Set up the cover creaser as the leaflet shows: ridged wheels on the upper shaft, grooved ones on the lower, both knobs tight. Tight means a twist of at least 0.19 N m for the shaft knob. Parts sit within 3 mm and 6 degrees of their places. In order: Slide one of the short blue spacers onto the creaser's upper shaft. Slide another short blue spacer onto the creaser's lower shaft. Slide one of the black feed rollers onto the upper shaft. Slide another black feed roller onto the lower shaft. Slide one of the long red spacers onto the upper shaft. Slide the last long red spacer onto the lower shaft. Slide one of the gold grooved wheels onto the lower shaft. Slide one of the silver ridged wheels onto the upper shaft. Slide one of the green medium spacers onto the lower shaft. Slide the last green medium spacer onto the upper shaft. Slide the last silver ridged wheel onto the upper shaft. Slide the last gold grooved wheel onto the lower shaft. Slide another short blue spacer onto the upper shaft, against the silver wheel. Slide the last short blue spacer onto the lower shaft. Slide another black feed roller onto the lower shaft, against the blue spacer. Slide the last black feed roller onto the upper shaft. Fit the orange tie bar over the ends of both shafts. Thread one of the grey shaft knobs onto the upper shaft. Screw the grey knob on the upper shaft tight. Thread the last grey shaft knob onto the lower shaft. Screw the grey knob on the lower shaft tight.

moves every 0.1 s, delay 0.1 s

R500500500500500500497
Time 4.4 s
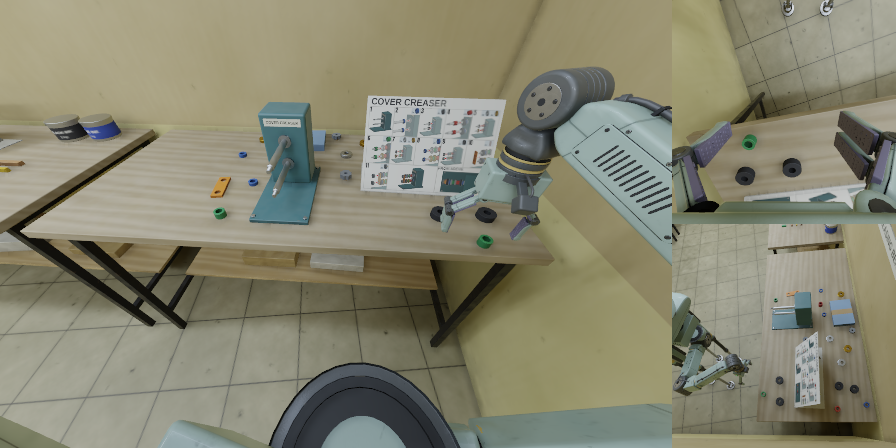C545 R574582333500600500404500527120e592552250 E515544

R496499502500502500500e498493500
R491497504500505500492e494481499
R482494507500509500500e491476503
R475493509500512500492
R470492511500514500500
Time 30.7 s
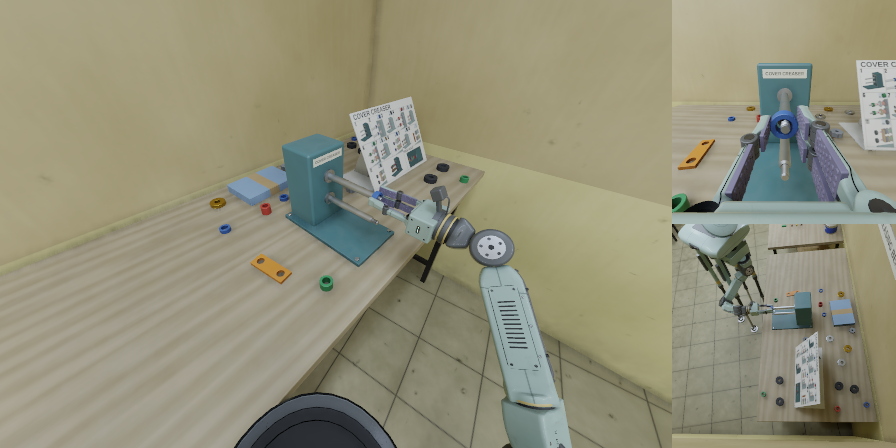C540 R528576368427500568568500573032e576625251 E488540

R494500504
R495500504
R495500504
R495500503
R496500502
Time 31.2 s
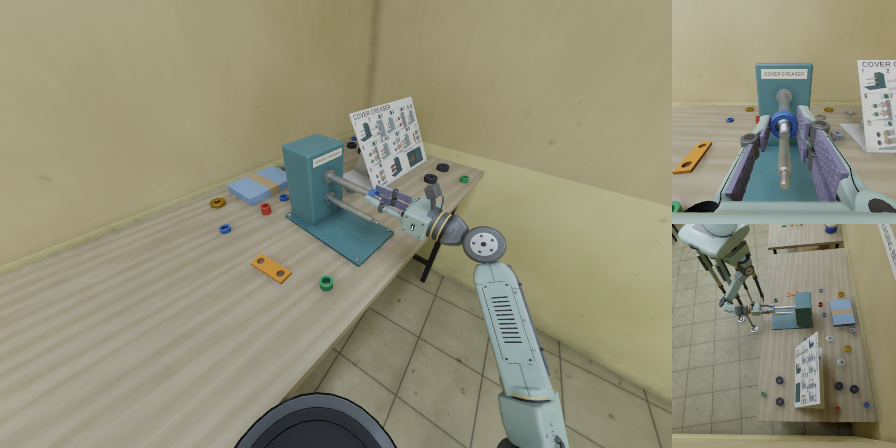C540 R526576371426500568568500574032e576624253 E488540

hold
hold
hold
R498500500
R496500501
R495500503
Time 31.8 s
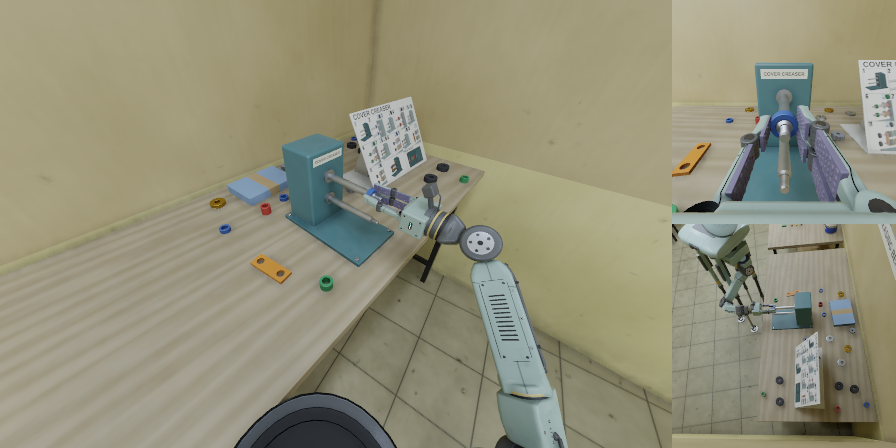C540 R525576371427500568568500573032e576624253 E488540

R494500503
R494500504
R494500503
R494500504
R494500504
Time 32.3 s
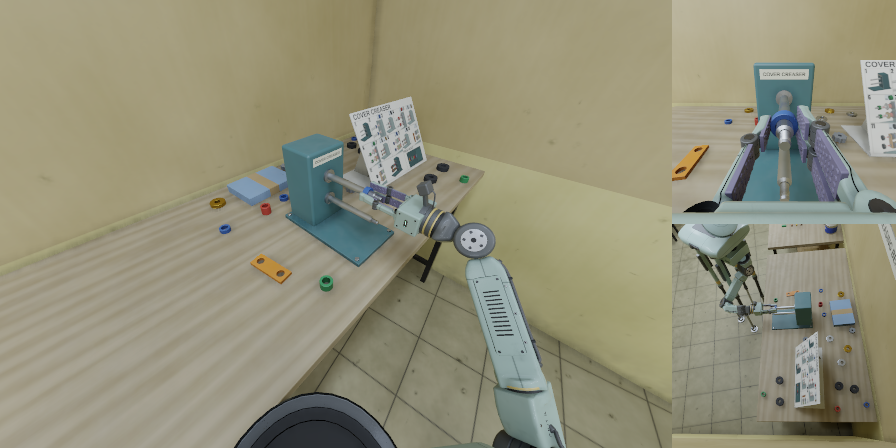C540 R523576373427500568568500573032e576624255 E488540

R494500504
R495500504
R494500504e502497503
R495500504
R495500504
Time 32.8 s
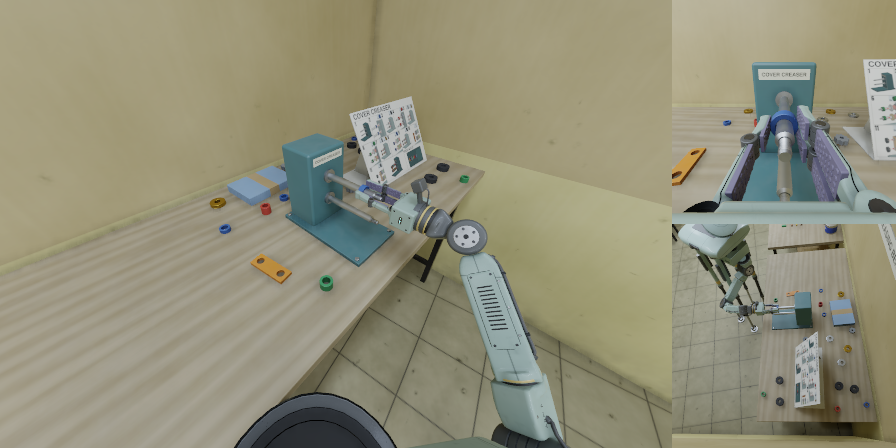C540 R520575376427500568568500573032e577622257 E488540

R495500504
R495500504
R495500504
R495500504
R495500504
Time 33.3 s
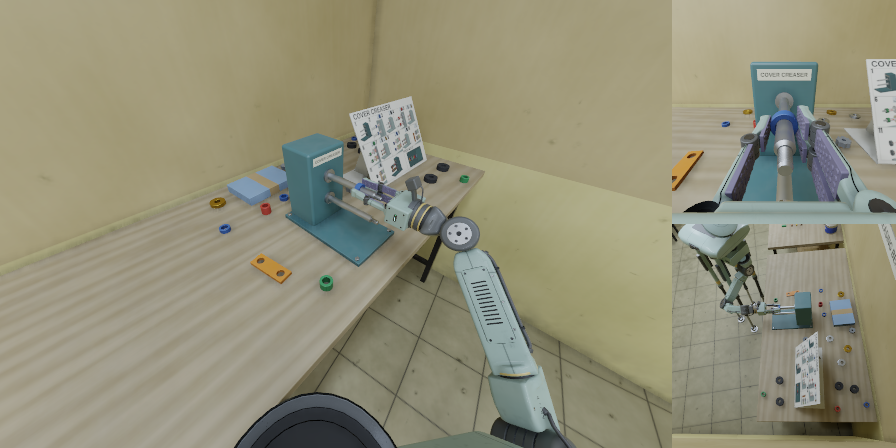C540 R518576378427500568568500573032e577622260 E488540

R495500503
R495500504
R494500504
R494500504
R495500503
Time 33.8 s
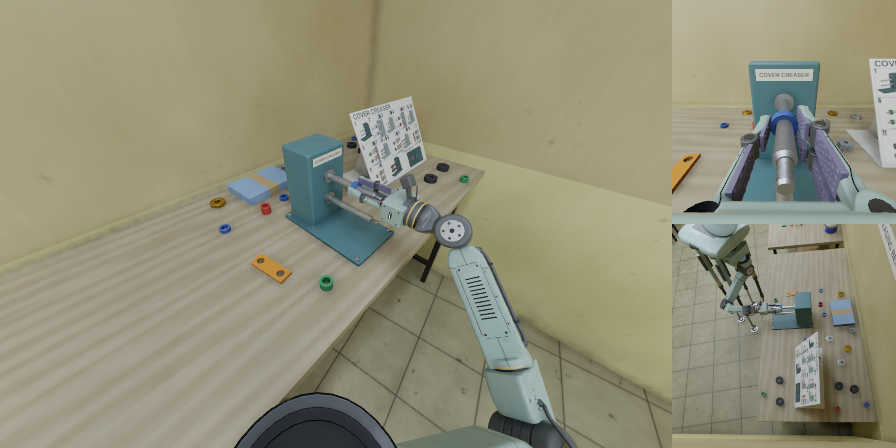C540 R516575380427500568568500573032e577621262 E488540

R495500503
R496500503
R496500503
hold
R499500500
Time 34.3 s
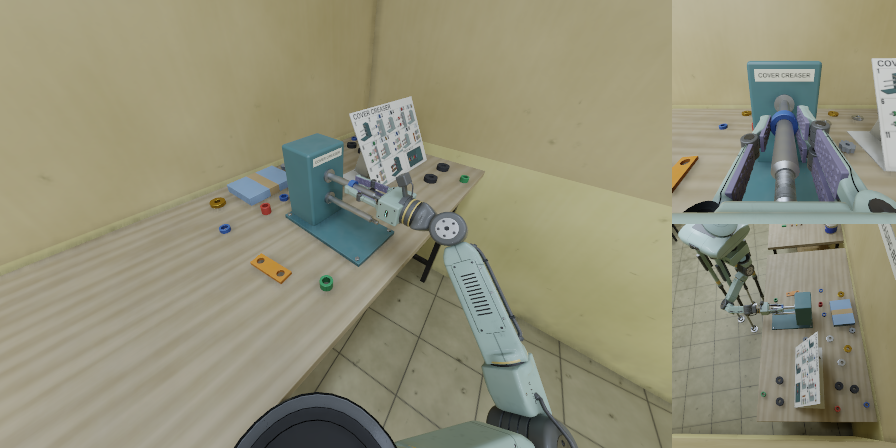C540 R514575381426500568568500574032e577620263 E488540

hold
hold
R500500499500500500520
hold
hold
hold
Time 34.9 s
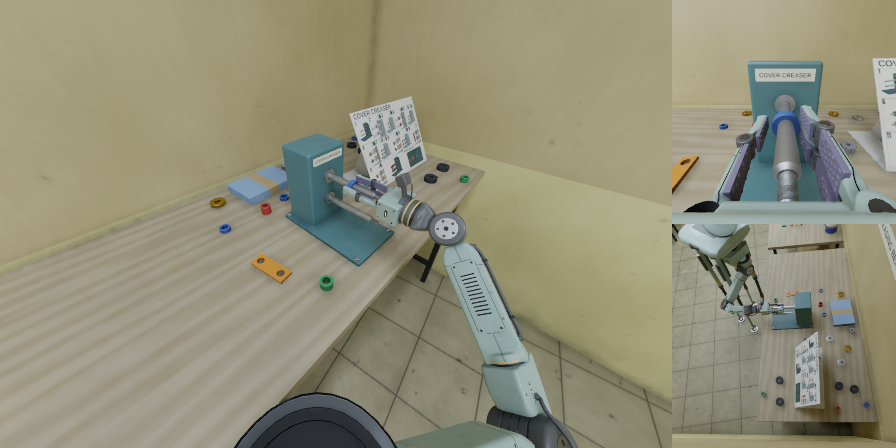C540 R514575381426500568568500574047e577620263 E488540

hold
hold
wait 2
R506500496
R512500489
R521499481e500505481
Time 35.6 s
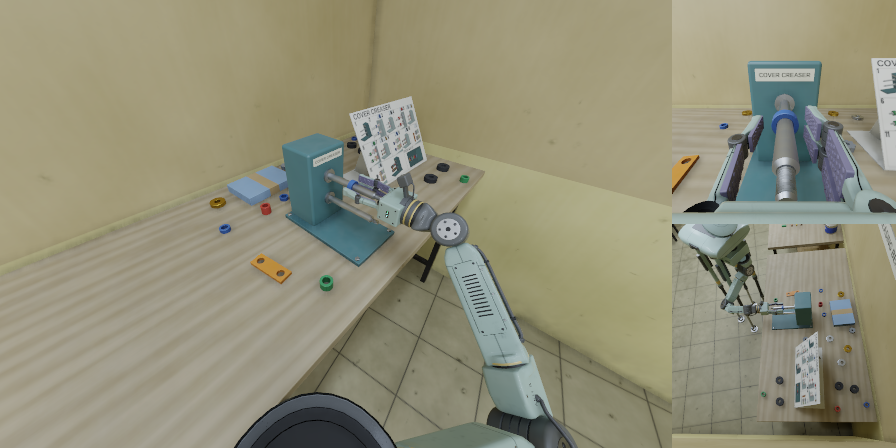C540 R516576379427500568568500573052e577621261 E488540

R526499475
R529499472
R528500473
R528500474e497506478
R527500475
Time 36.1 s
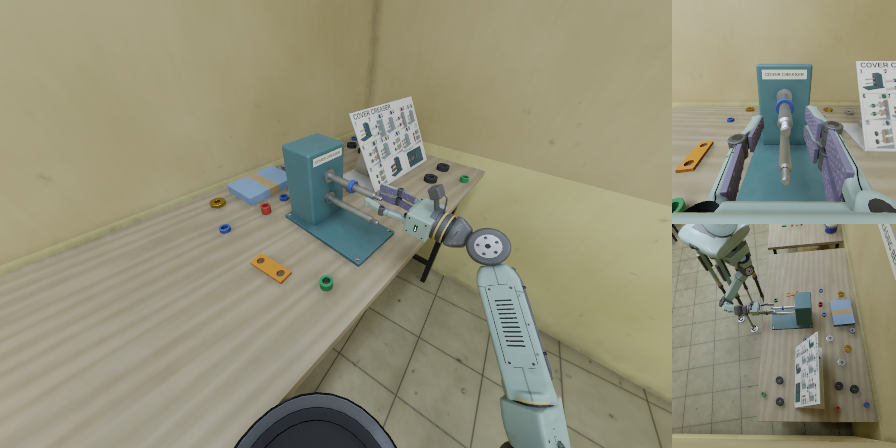C540 R530575366427500568568500573052e575625249 E488540

R521500481
R513501488
R506501495
R502500498
hold
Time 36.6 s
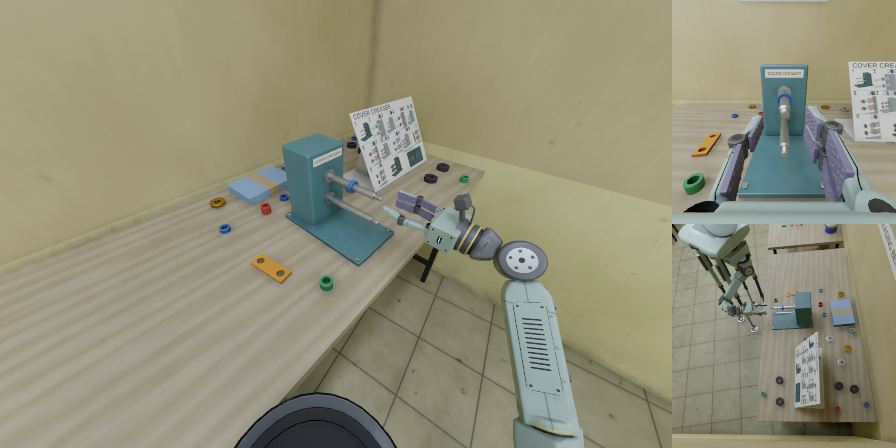C540 R537575360427500568568500573052e574627245 E488540

hold
R494501494500498498500
R487501486500496494500
R479501478501493490500e505491491
R473501473501491488500
R470502473500490487500
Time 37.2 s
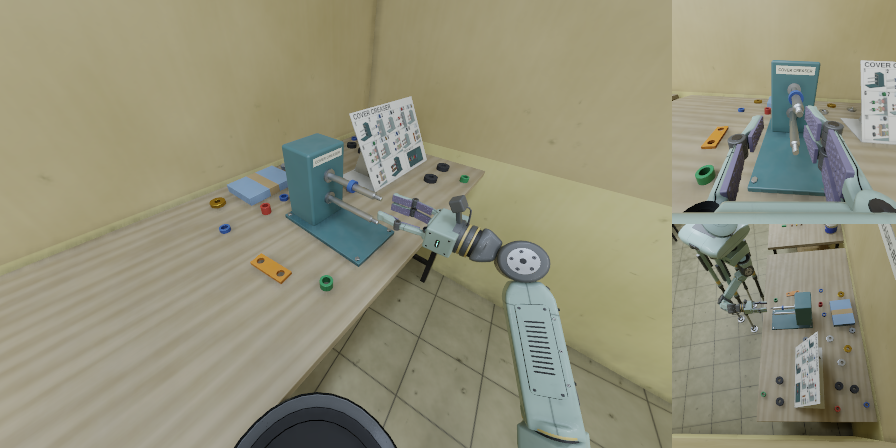C540 R531576354422507563562493578052e576624242 E488540

R470502476500490486500
R471502481500490486500
R473503487500490486500
R475503494501490486500e513475515
R475503497501489486500
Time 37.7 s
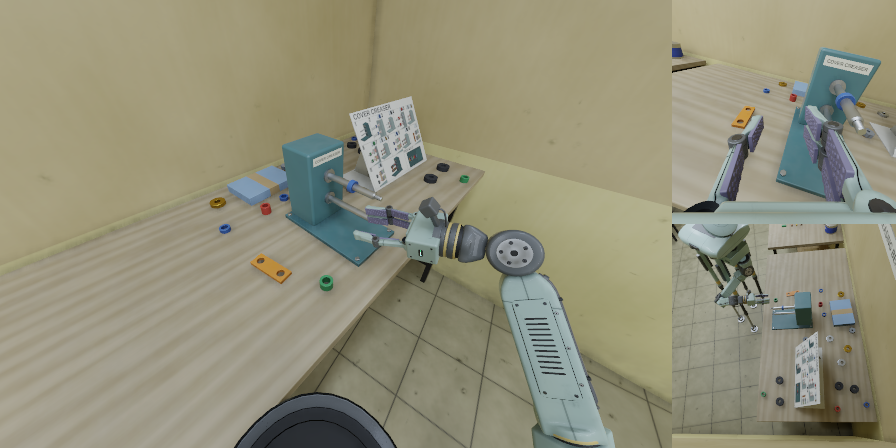C540 R515577344417529547543478588052e581614244 E488540

R475503499500490486500
R475503500500490486500
R475504500501490486500
R476504501501490487500
R475504501500490487500
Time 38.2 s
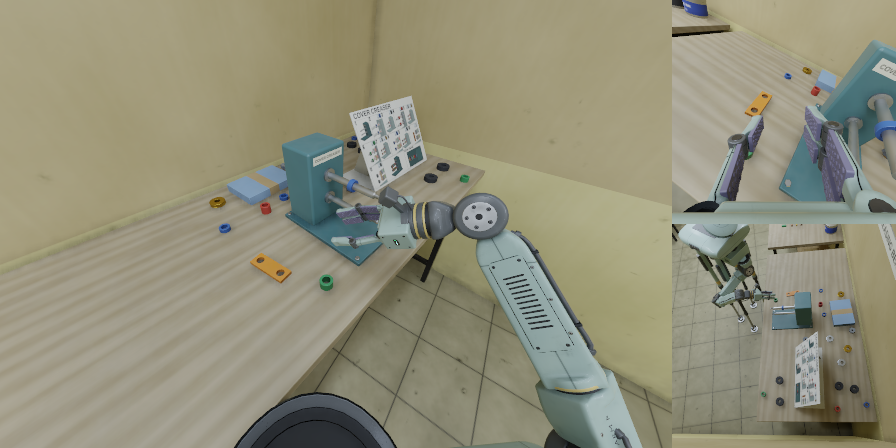C540 R503578343419547534522470593052e585600257 E488540

R474505501500491486500e503466527
R474505501501491486500
R474504500501490486500
R475503500500490486500
R475503501500490486500
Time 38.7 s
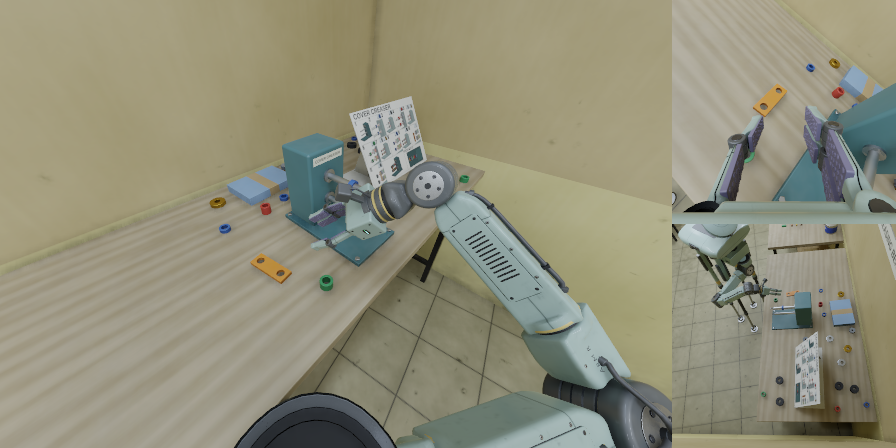C540 R490581344428566521498467594052e585584273 E488540

R475503503501491486500
R474504504501491487500
R471506506501491487500e481466537
R469507510500491487500
R467507515501491488500
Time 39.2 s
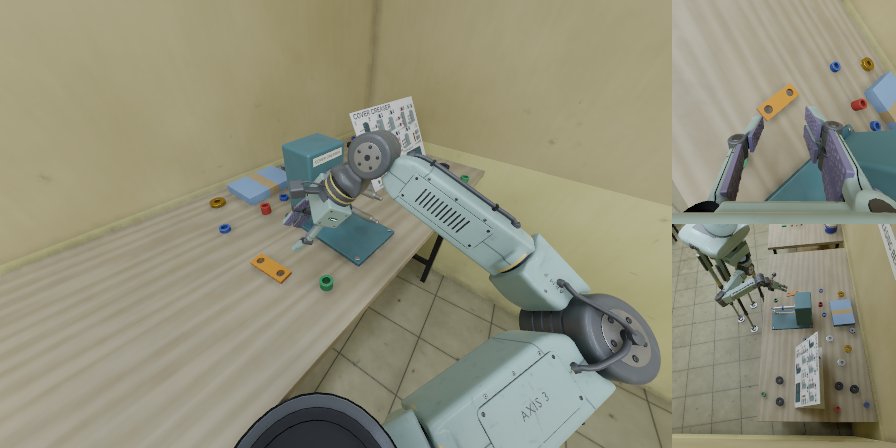C540 R476583346443582511474470592052e576567292 E488540

R466508518501492489500
R464508521501493490500
R462508523501493490500e458475540
R461509524501493489500
R459509525501493489500
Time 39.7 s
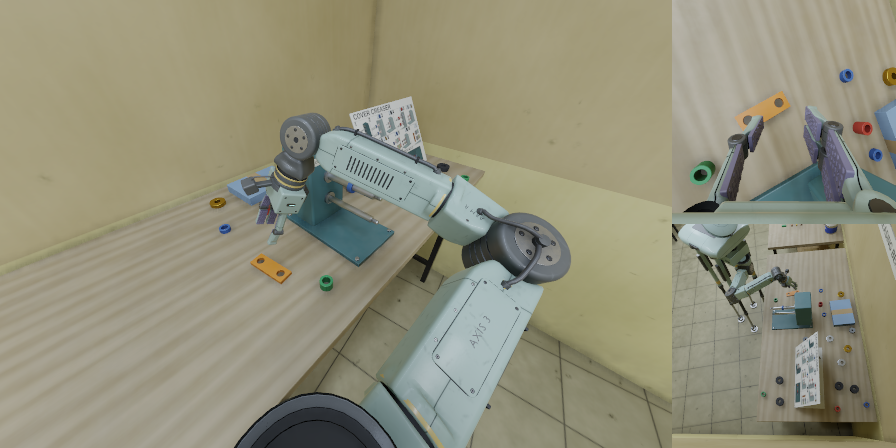C540 R458587356460591504456477587052e556555314 E488540

R459510527501493490500
R461511529501493490500
R462512529501493490500
R461512529501493489500e438493524
R460513528501493489500
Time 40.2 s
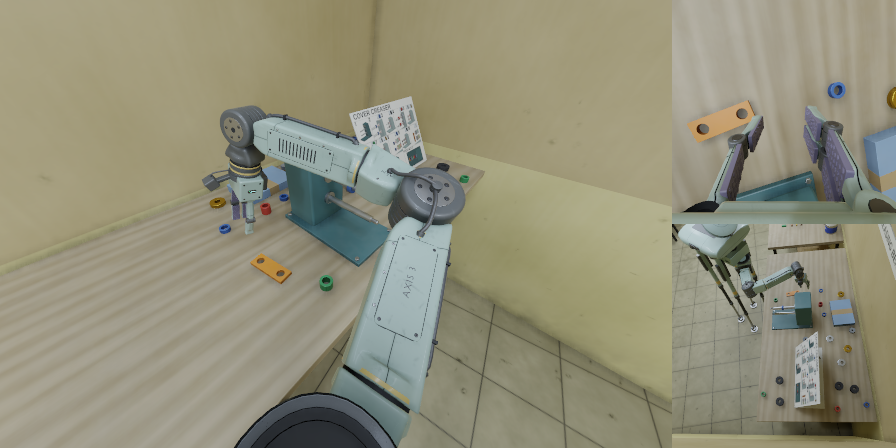C540 R435594371479598499440488579052e526550330 E488540

R460512527502493489500
R461512526501493490500
R463512525501493490500
R469519520501494492500
R478526514502495494500
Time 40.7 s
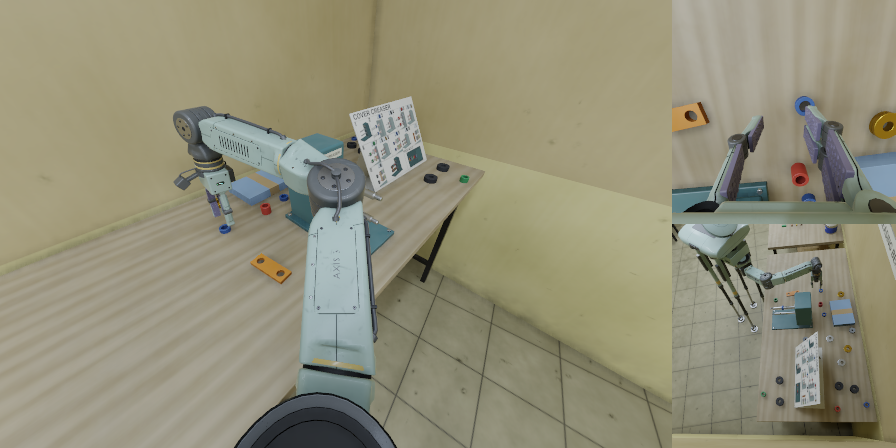C540 R417599383496600498430498571052e492553335 E488540

R489526509e481510501
R496521504
R500511501
hold
R500501501
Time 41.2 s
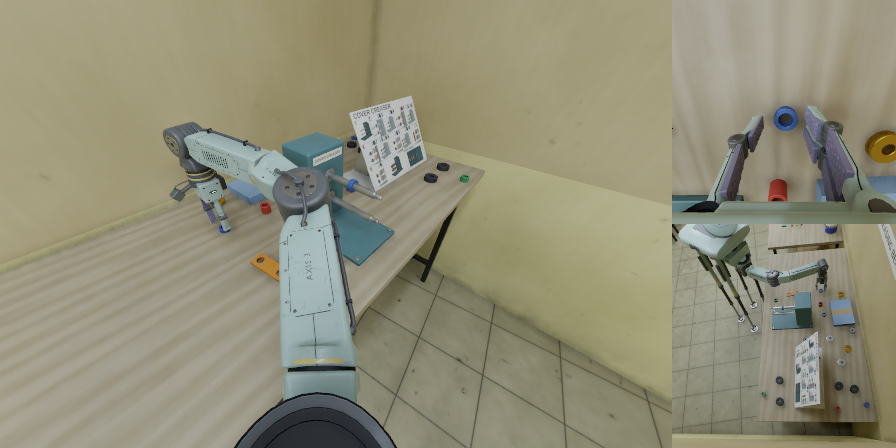C540 R413608386500600500427500569052e487556336 E488540

hold
hold
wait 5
R500500500500500500503
R500501500
R500501500500500500497
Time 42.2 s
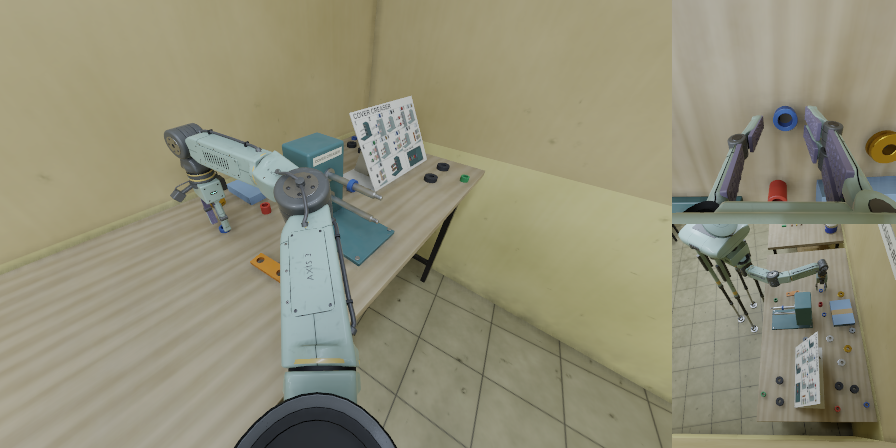C540 R413608386500600500428500569055e487556336 E488540

R500502500
R500503500500500500494
R500504501
R499504501
R499503501
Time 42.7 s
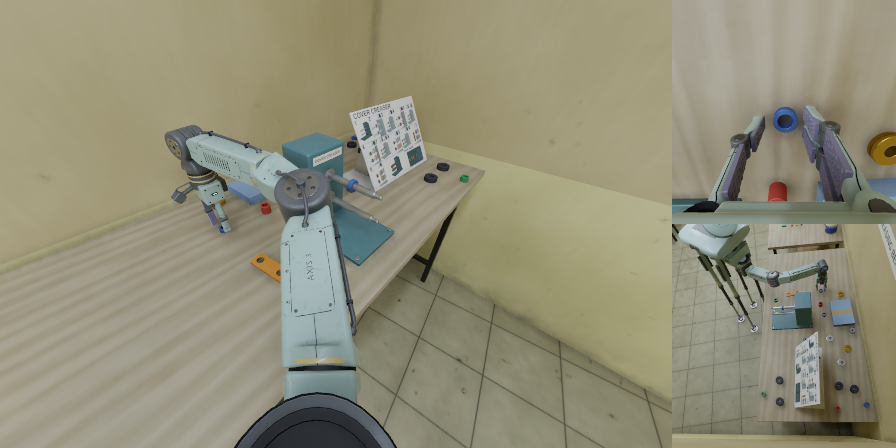C540 R413610386500600500428500569048e487557336 E488540

R499503501500500499496
R500503501
R500504500
R500504500
R500504500
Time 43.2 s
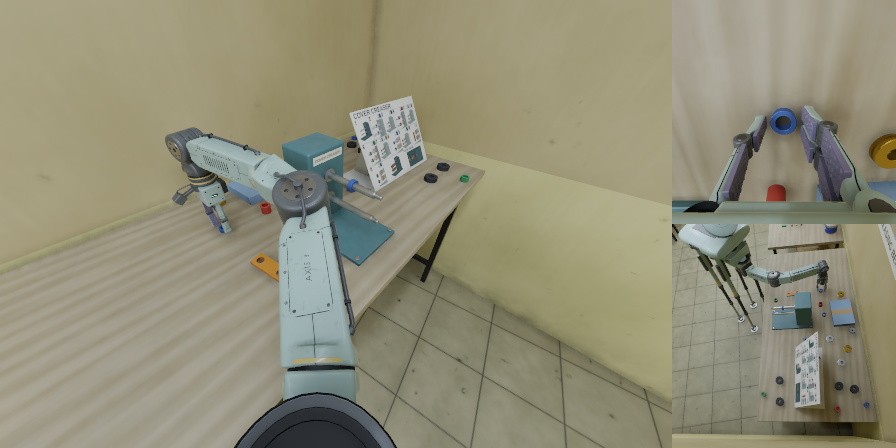C540 R413611387501600500428501569044e487558336 E488540

R500504501
R500504501
R500504500
R500503499
R500503500
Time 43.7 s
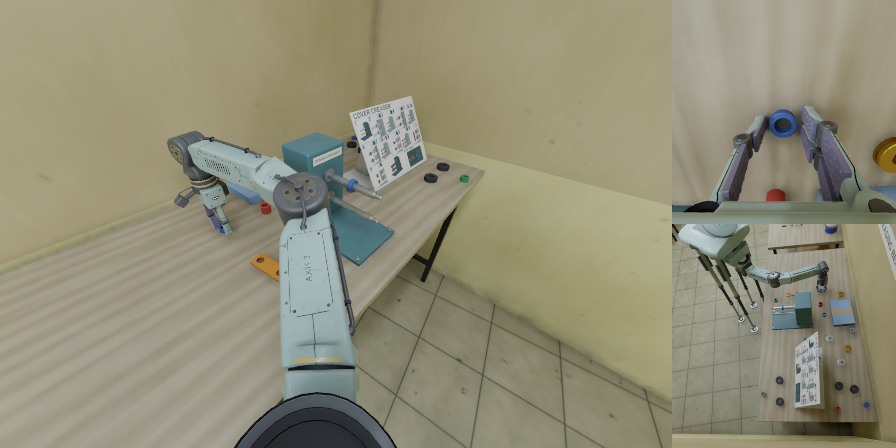C540 R412613387501600500428500569044e487558336 E488540

R500500500
hold
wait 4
R500500500500500500478
hold
hold
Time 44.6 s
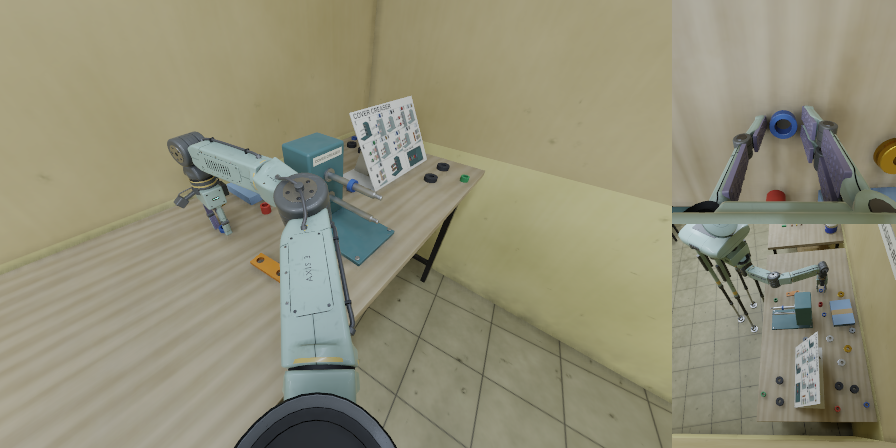C540 R412613387501600500428500569043e487559336 E488540

hold
hold
hold
hold
hold
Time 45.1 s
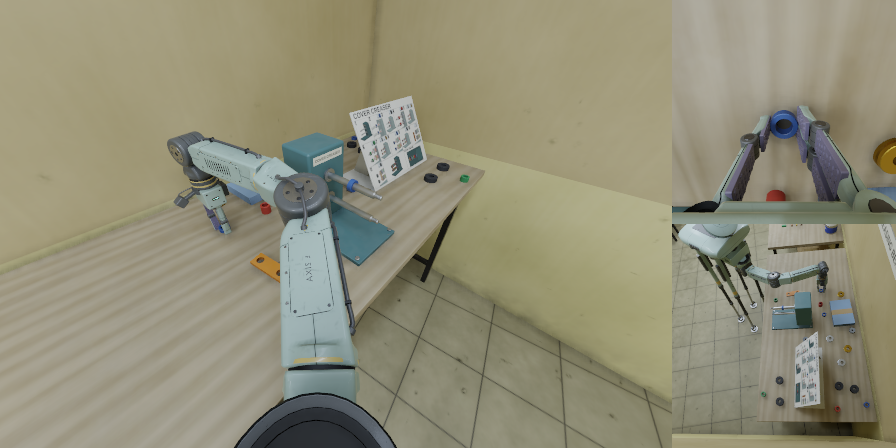C540 R412613387501600500428500569032e487559336 E488540

hold
hold
R501491500
R502480500
R504467498500500501500
R508464495500501502500
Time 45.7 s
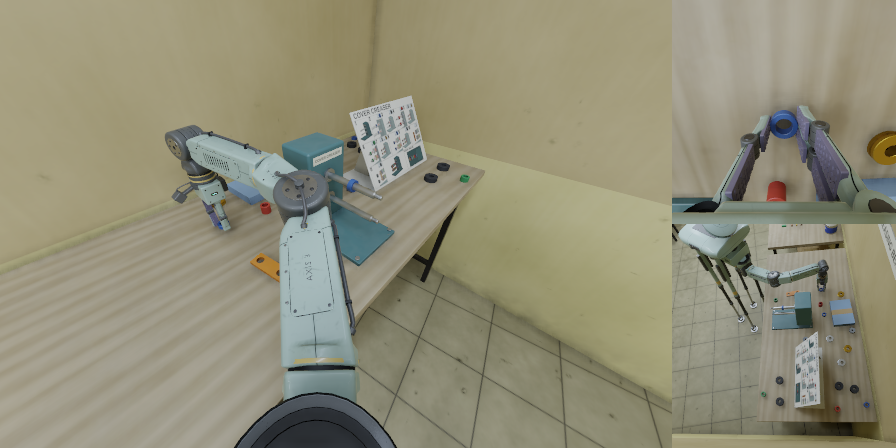C540 R414604386500600500428500569032e487556336 E488540

R518469488500504505500e531482497
R527478481499506508500
R534486477499507510500
R537489475498508511500
R539490474498508511500e569499487
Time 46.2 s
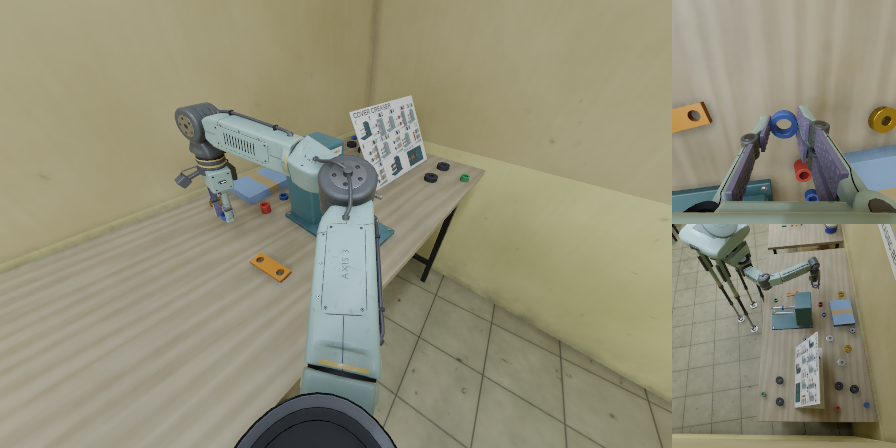C540 R427594377486599501436490576032e513549333 E488540

R541491473498508512500
R540492474498507511500
R540495474498507511500e560509474
R540494474499508511500
R540492473499508511500
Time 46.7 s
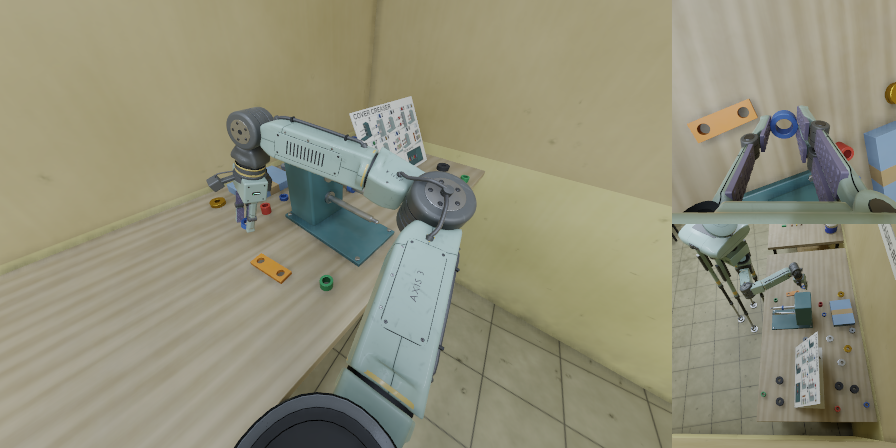C540 R447591364468595504449479584032e545553321 E488540

R541491473498508511500
R541492474498507511500
R539493476499507511500e546522457
R538494478499507512500
R535495481499508512500
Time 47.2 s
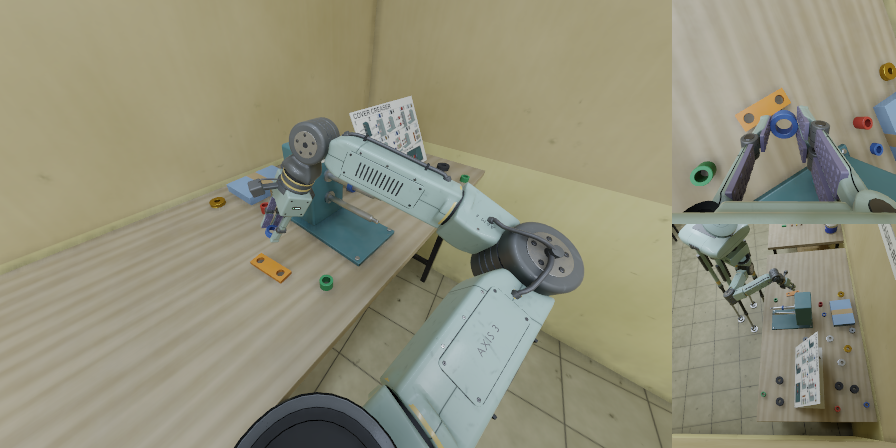C540 R467586351450586509466472590032e570563300 E488540

R534496483499508512500
R530497487499508512500
R527499491499509513500e521533460
R525501496499510514500
R524503498499510514500
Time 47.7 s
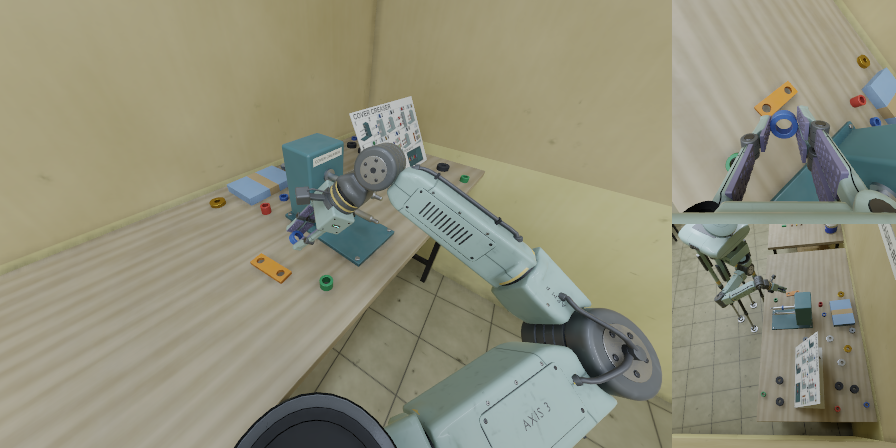C540 R484587345432571518491467594032e583581279 E488540

R524504499499509514500
R523504499499509514500e506534464
R524504499499509513500
R524504499499509513500
R525503499499510514500
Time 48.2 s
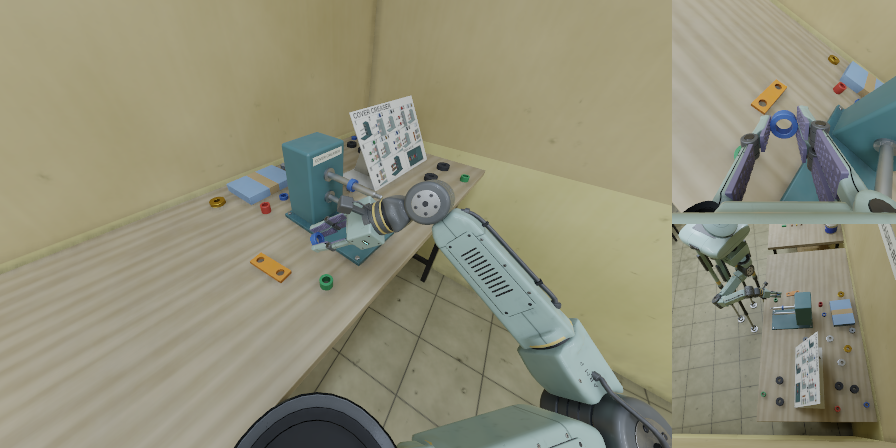C540 R495587345422555528512469594032e585598261 E488540

R524504499499510514500
R525504499500510513500
R524504499500509513500
R524503499499509513500
R524502500499509513500
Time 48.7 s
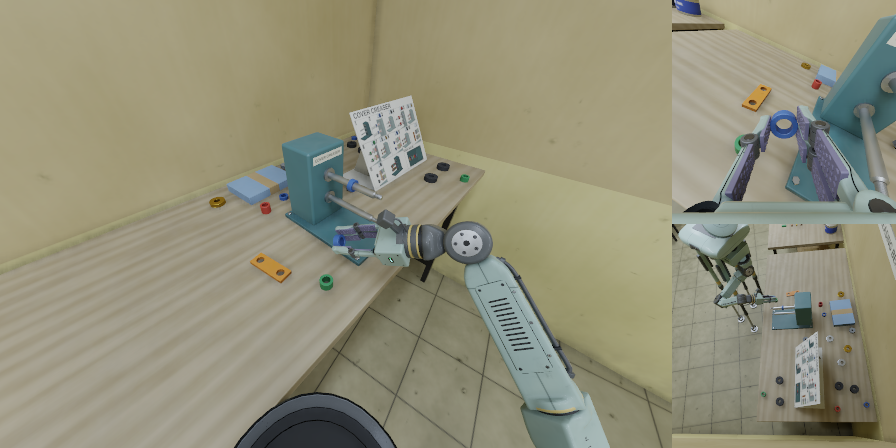C540 R508589344417536542535475590032e580616246 E488540

R525502500499510514500
R525503500500510514500e482527476
R526503503500510514500
R527504507499509513500
R528504514499509512500
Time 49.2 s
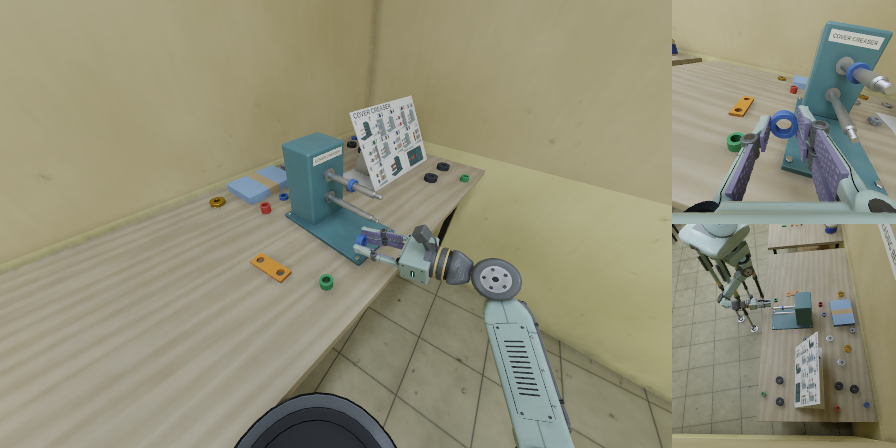C540 R521590345419516556555487583032e571630235 E488540

R530504520499509512500
R530505528500508511500
R528506532500507510500e496507513
R522506527500506508500
R515504518500505505500
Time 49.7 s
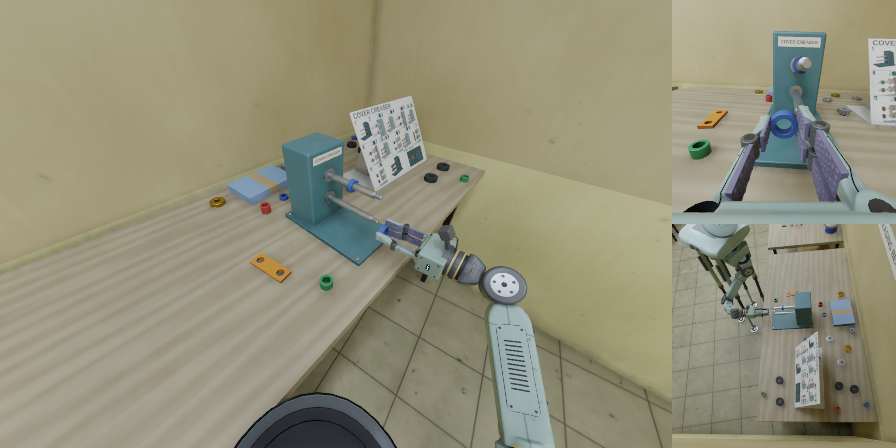C540 R536594359425501567567500575032e567636240 E488540

R508502508500503502500
hold
hold
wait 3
R499500500500500501500
hold
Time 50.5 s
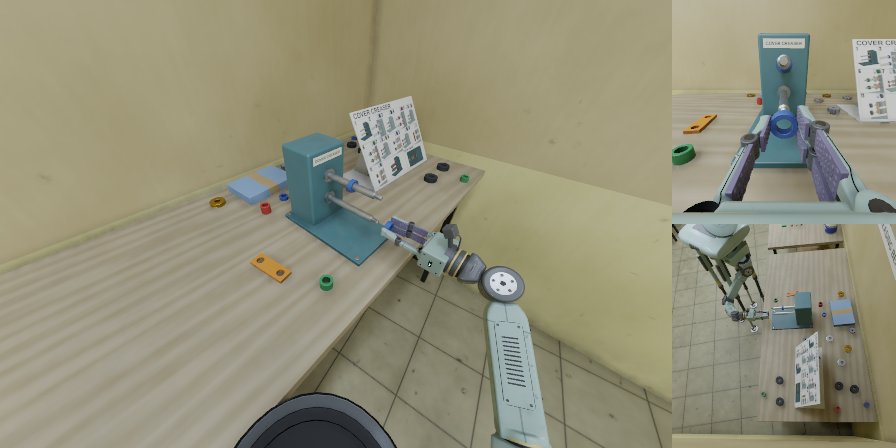C540 R537594360427500568568500573032e567636240 E488540

R500500500
R500500501
R498499502
R496499503
R495500504500500499500
